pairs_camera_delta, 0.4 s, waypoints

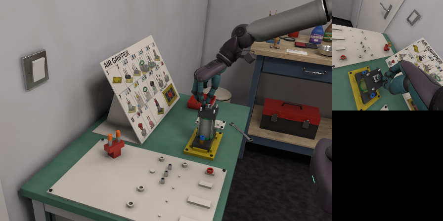R 129 -35 1047, -5 89 45, -96 9 -28, 1, tips 15 39 125, 23 55 126, 6 55 125, -9 40 61, -21 40 55. Base. Camera 588, 6 -89 -46

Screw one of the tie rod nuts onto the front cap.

position x=+0 y=+0 z=-1 rotation rx=-1.4 ry=+25.0 rz=+13.0 grip=-1 thumb thumb_x=+2 thumb_y=+13 thumb_z=-4 index index_x=-1 index_y=-6 index_z=-2 middle middle_x=+0 middle_y=-5 middle_z=-2 ring ring_x=+0 ring_y=+0 ring_z=-4 little little_x=+0 little_y=+1 little_z=-2
